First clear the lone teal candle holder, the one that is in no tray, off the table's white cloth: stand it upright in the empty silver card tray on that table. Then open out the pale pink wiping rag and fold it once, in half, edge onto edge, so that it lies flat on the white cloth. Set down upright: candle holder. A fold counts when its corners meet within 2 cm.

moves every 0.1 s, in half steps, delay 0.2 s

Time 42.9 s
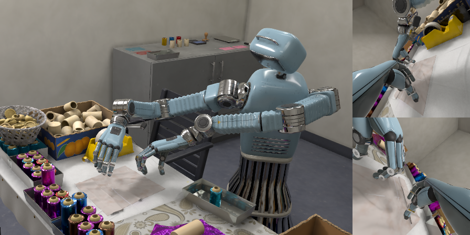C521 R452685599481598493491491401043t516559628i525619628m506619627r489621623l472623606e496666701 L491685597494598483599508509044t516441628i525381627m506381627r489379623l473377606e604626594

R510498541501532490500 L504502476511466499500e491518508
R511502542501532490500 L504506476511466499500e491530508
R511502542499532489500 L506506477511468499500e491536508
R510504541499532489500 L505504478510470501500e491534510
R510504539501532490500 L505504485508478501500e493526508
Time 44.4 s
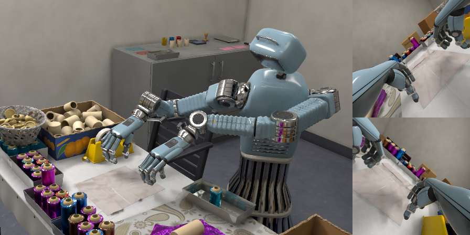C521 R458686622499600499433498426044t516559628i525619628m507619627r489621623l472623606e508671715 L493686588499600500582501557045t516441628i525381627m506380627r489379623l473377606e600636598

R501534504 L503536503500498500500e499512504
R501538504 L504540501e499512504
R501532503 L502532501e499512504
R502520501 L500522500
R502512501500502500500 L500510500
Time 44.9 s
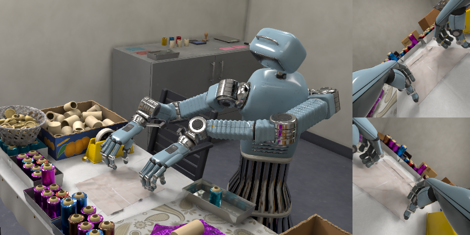C521 R458693622499600499432499427044t516559628i525619628m507619627r489621623l472623606e511674716 L494693588499600499581501559045t516441628i525381627m506380627r489379623l473377606e600639599

L502504501
hold
Rt500499499
Rt500503499i500495500m500495500r500495500l500495500 Lt500496499i500505500m500505500r500505500l500505500
Rt500504499
Rt500505499i500495500m500495500r500495500l500495500 Lt500495499i500505500m500505500r500505500l500505500
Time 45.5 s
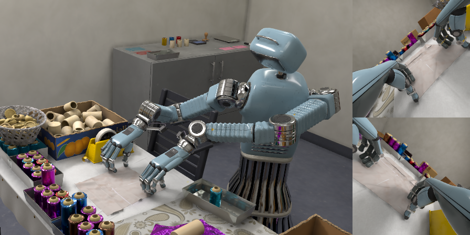C521 R458696622499600499431498427043t516559627i525619628m507619627r489621623l472623606e512676716 L494696588499600500581501559045t516441628i525381627m506380627r489379623l473377606e600640599

Rt500505499i500495500m500495500r500495500l500495500 Lt500495499i500505500m500505500r500505500l500505500
Rt500505501i500495500m500495500r500495500l500495500 Lt500495499i500505500m500505500r500505500l500505500
Rt500505501i500495500m500495500r500495500l500495500 Lt500495502i500505500m500505500r500505500l500505500
Rt500505500i500495500m500495500r500495500l500495500 Lt500495500i500505500m500505500r500505500l500505500
Rt500505499i500495500m500495500r500495500l500495500 Lt500495499i500505500m500505500r500505500l500505500
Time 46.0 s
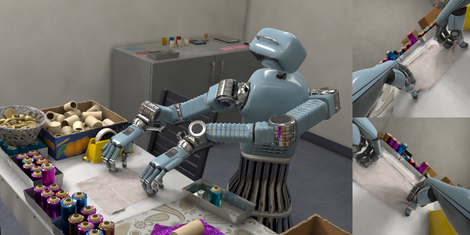C521 R458696622499600499431498427028t516567627i525612627m507611627r489612623l472614606e512676716 L493696588499600499581501559029t516433626i525388627m506388627r489388623l473386606e600640599

Ri500495500m500495500r500495500l501495500 Li500505500m500505500r500505500l500505500
Ri500495500m500495500r500495500l501495500 Li500505500m500505500r500505500l500505500
Ri500495500m500495500r500495500l500495500 Li500505501m500505500r500505500l499505500
Rt500500499i500495500m500495500r500495500l500495500 Li500505500m500505500r500505500l499505500
Rt500506499i500495500m500495500r500495500l500495500 Lt500500499i500505500m500505500r500505500l500505500
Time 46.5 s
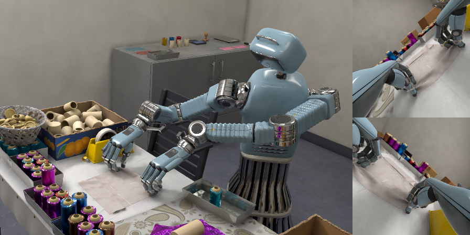C521 R458696622499600499431498427013t516574627i525605627m507604627r489604623l473606606e512676716 L493696588499600499581501559015t516427626i525395627m506396627r489396623l473394606e600640599

Rt500506500i500495500m500495500r500495500l500495500 Lt500497500i500505500m500505500r500505500l500505500
Ri500495501m500495500r500495500l500495500 Lt500495500i500505500m500505500r500505500l500505500
Rt501498500i500495500m500494500r500495500l500495500 Lt500495499i500505500m500505500r500505500l500505500
Rt501506498i500495500m500494500r500495500l500495500 Lt500501499i500505500m500505500r500505500l500505500
Ri500494500r500496500 Lt500499500i500505500m500504500r500504500
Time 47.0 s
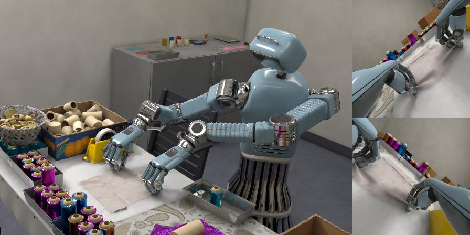C521 R458696623499600499431498427001t516578627i525597627m507596627r489596623l472598606e512676716 L494696588499600500581501559004t516424627i525403627m506404627r489404623l472402606e600640599

Rt500505499 Lt500497500i500504500m500503500
Rt500508498i498495499m499495499
Rt501516493i497491496m499492497 Lt500502499i499502500m500503499
Rt502523489i496487494m499490496 Lt501494497i498506498m500505498
Rt503525488i496485494 Lt502486493i497511496m500507497
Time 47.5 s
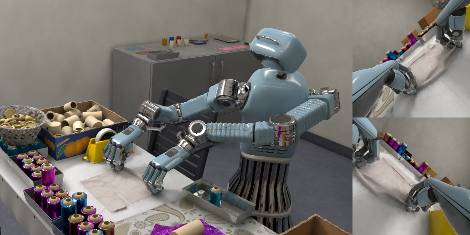C521 R458696622499600499431498427000t516579626i525592628m507592628r489591623l472593606e512676716 L494696588499600500581501559000t516423627i525409627m506408628r489409623l472407606e600640599

Rt503525489 Lt502479491i496513495m499508497
R500502500i496486495m497491497
R500494500 L502494501i495511496
R500484500 L502482501
R502468501 L500466500
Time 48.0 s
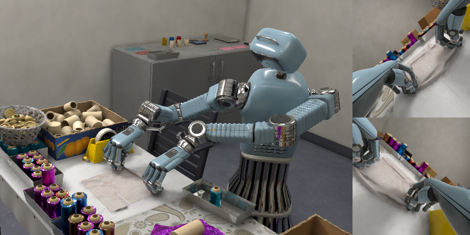C521 R458696622499600499431498427000t517581623i528589627m508591627r489591623l472593606e512676716 L494696588499600499581501559000t516421623i527413627m506410627r489409623l472407606e600640599

R502456501 L500458500
R502462501 L502464501i495511495e503490497
R500476500 L503474499
R500486500 Li498513495
L501496498
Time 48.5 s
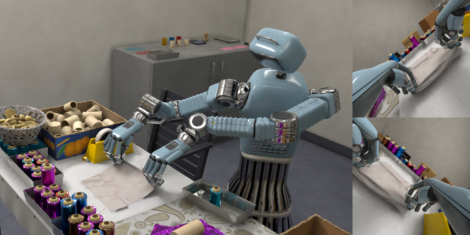C521 R458688622499600499431498427000t516583623i527590627m507592627r489591623l472593606e509672716 L494688588499600499581501559000t515420623i523410627m506410627r489409623l472407606e600637598

Li502514494
hold
L502500501m500509496
hold
hold
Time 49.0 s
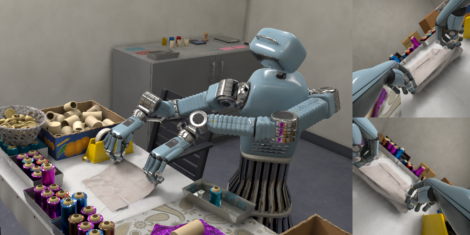C521 R458687622499600499431498427000t516584623i527590627m507592628r489591623l472593606e508671716 L493686588499600500581501559000t515420623i524410628m506409628r489409623l472407606e600636598

hold
hold
hold
hold
hold
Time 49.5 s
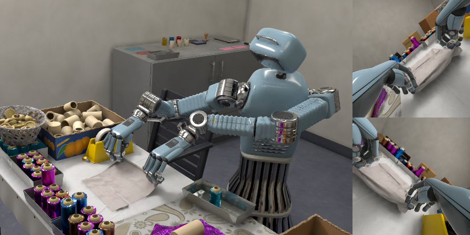C521 R458687622499600499431498427000t516585622i527590628m507592628r489591623l472593606e508671716 L494687588499600500581501559000t515420623i525410628m506409628r489409623l472407606e600636598

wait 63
R501488503500496500500 L503488505
R501476503500490500500 L508476509500502500500e505474491
R504456506500482500500 L511456516499506502500e509452486
R504438506500474500500 L514438521500508500500e515440486
R506424506500468500500 L518424529500510500500e515440488
R506420506500466500500 L519418532500510500500e518438489
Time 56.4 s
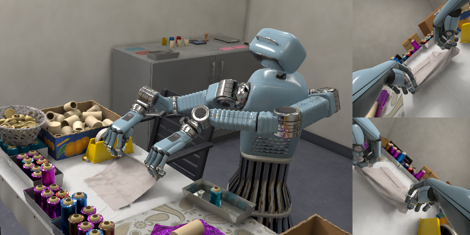C521 R458680623499600499439499421000t516585622i527590628m507592628r489591623l472593606e507668717 L495680591498600499583502556000t515420623i525410628m506409628r489409623l472407606e602631596

R506418506500466500500 L521416532500510500500e517438493
R506416508500464500500 L521416532501512498500e518444496
R506414508500464500500 L519414532501512498500e520448498
R506416506500464500500 L519414532500510500500
R506416506500464500500 L521416532500510500500
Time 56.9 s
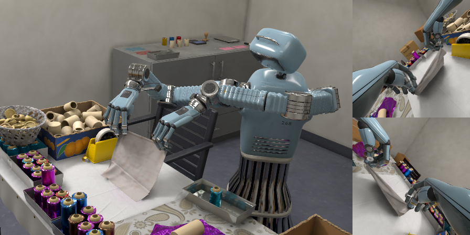C521 R459658625499600499468498405000t516586622i527590628m507593629r489591623l472593606e500655716 L500658599499600499588502548000t515420623i525410628m506409628r489409623l472407606e607615594

R506416508500464500500t503519492 L519416532501512498500
R506416508500464500500 L520416530501512498500
R504416508500464500500 L521416532502510501500
R504416506502464501500 L521416532502510501500e513456511
R504418506502464501500e477428448 L520418530500512500500e512452515
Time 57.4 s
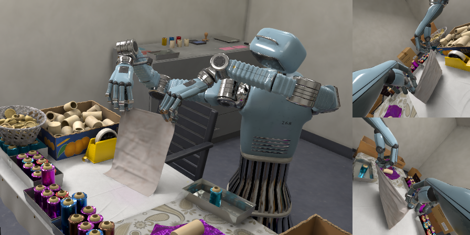C521 R461635627500600497502497400000t516586622i527590628m507593629r489591623l472593606e492642707 L505635608498600499592502539000t515420623i525410628m506409628r489409623l472407606e611603594

R504424508502468501500e488422460 L520422528500510500500e511462512
R504432508502472501500e493424464 L519432525500508500500
R501450504502480501500e495446465 L516452516501506498500
R499470504502488501500 L510470508501504498500t503484494
R497488503 L506486502
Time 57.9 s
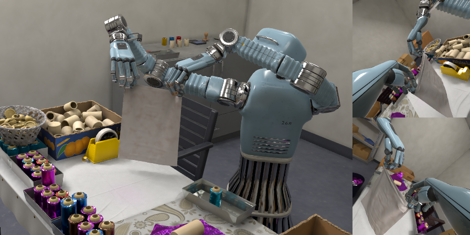C521 R463614628500600497532498405000t516587622i528591628m507593629r489591623l472593606e487623695 L509614616497600499595503531000t515419623i525409628m506408628r489409623l472407606e614592598

hold
hold
hold
hold
hold
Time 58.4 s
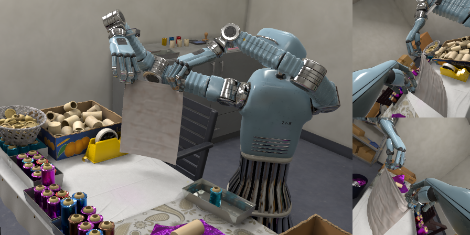C521 R463611628500600498536498407000t516587622i528591628m507594629r489591623l472593606e486619692 L510611617498600500595502530000t515419623i525409628m506408628r489409623l472407606e614590599

hold
hold
hold
hold
hold
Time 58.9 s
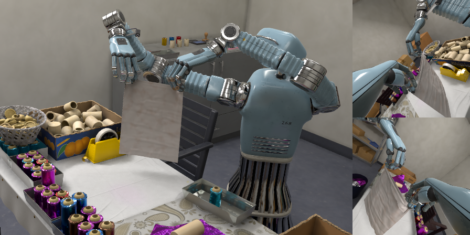C521 R463611628500600498536498407000t516587622i528591628m507594629r489591623l472593606e486619692 L510611617498600500595502530000t515419623i525409628m506408628r489409623l472407606e614590599

hold
hold
hold
hold
hold
hold
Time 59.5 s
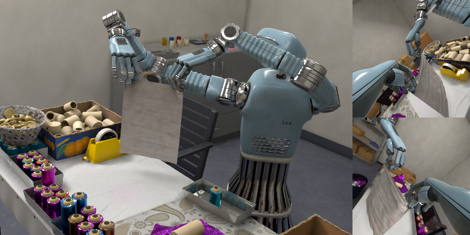C521 R463611628500600498536498407000t516587622i528591628m507594629r489591623l472593606e486619692 L510611617498600500595502530000t515419623i525409628m506408628r489409623l472407606e614590599

hold
hold
R498512506 L507508498
R503524509500504500500 L506514500498502499500
R508540513500506500500 L506526500
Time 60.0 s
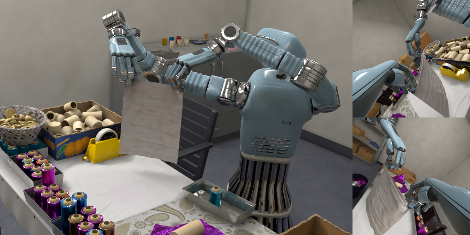C521 R463611628500600498536498407000t516587622i528591628m507594629r489591623l472593606e486619692 L510611617498600500595502530000t515419623i525409628m506408628r489409623l472407606e614590599

R509554511500508500500 L507538498
R505564497501510498500 L502548486497500501500
R499568478501510498500 L498554474495498503500
R490566461500508500500 L493558458493496502500
R483562448500508500500 L488558448492494504500
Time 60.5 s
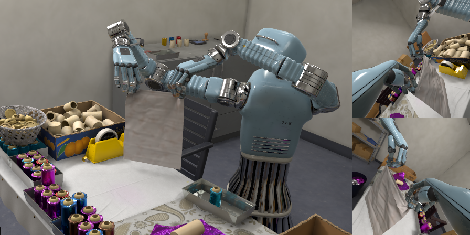C521 R465622630500600498531498405000t516587622i528591628m507594629r489591623l472593606e488629700 L511619616497600498596503529000t515419623i525409628m506408628r489409623l472407606e615594596

R481562443500508500500e496510492 L485560444491492503500
R482562441500508500500 L483560442490492505500
R481560443500508500500 L483560442490492505500e502530488
R482560441500508500500 L485560442490494505500
R482562441499510502500 L485560442490494505500
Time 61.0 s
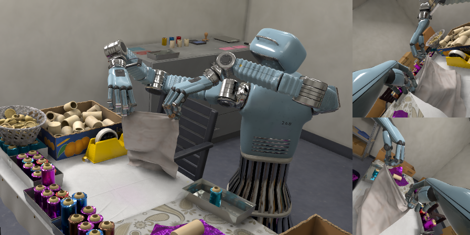C521 R462639616500600498524498403000t516587622i528591628m507594629r489591623l472593606e487635699 L507634603494599490594509534000t515419623i525409628m506408628r489409623l472407606e615603591

R482562441499510502500 L483560442492492506500
R482560441499508502500 L483560444492492506500
R480560441499508502500 L485560444490492505500
R480562441498508499500 L485560442490492505500
R482560441498508499500e491500470 L485560444490492505500
